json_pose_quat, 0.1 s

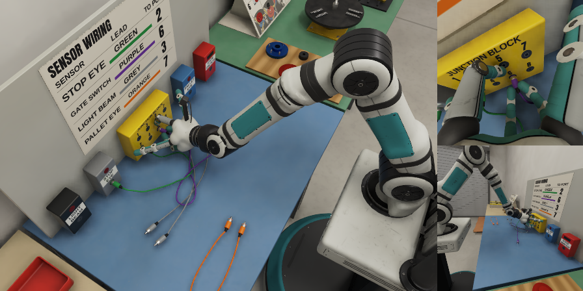R 710 112 67, 89 -8 -44, -45 -18 -88, 33, tips 0 -25 145, 113 -37 129, 12 21 145, -12 21 144, -113 -37 129. Base. Camera 207 618 958, 30 -49 -82, -86 -51 -1
{"arm": {"position": [0.710, 0.112, 0.067], "rotation": [0.310, -0.639, 0.558, -0.429], "gripper": 0.033, "thumb": [0.000, -0.025, 0.145], "index": [0.113, -0.037, 0.129], "middle": [0.012, 0.021, 0.145], "ring": [-0.012, 0.021, 0.144], "little": [-0.113, -0.037, 0.129]}, "base": [0.000, 0.000, 0.000]}

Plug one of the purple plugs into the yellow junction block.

{"arm": {"position": [0.714, 0.112, 0.069], "rotation": [0.310, -0.639, 0.557, -0.429], "gripper": 0.047, "thumb": [0.000, -0.045, 0.151], "middle": [0.009, 0.024, 0.145], "ring": [-0.009, 0.022, 0.144], "little": [-0.112, -0.037, 0.129]}}
